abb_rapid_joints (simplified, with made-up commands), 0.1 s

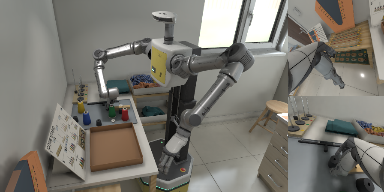R joints 71 39 -106 102 -109 96 34, 437 -248 42, 29 -18 -94, -54 -84 0, 33, tips 13 15 134, 16 83 136, 7 47 80, -11 43 71. L joints 35 122 -77 111 -113 15 -124, 378 619 213, 0 0 -100, -92 -40 0, 104, tips 9 10 133, 25 -112 135, 6 -113 135, -11 -113 131. Torso joints 771. Base. Camera 784 1188 948, -37 -79 -49, -91 42 2
T_ROB_R: MoveAbsJ [71.4,38.8,-106.1,101.6,-109.0,96.0,34.1], v10, fine, tool0;
T_ROB_R: g_MoveTo 33.2;
T_ROB_R: Set_thumb [12.8,15.5,134.4];
T_ROB_R: Set_index [16.4,82.6,135.6];
T_ROB_R: Set_middle [6.8,47.2,79.7];
T_ROB_R: Set_ring [-10.6,43.3,70.9];
T_ROB_L: MoveAbsJ [35.2,121.6,-77.4,111.3,-113.2,15.0,-124.0], v10, fine, tool0;
T_ROB_L: g_MoveTo 103.7;
T_ROB_L: Set_thumb [8.8,10.0,133.1];
T_ROB_L: Set_index [24.9,-112.4,134.9];
T_ROB_L: Set_middle [6.5,-112.6,135.3];
T_ROB_L: Set_ring [-11.4,-113.2,131.3];
Set_torso [771.0];
Set_base [0.0,0.0,0.0];

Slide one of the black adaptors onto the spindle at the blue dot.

T_ROB_R: MoveAbsJ [71.2,38.6,-106.1,101.3,-109.3,95.8,34.1], v40, fine, tool0;
T_ROB_R: g_MoveTo 30.7;
T_ROB_R: Set_thumb [13.1,16.6,134.4];
T_ROB_R: Set_index [16.4,82.1,135.6];
T_ROB_R: Set_middle [6.8,47.2,81.0];
T_ROB_R: Set_ring [-10.6,43.3,72.2];
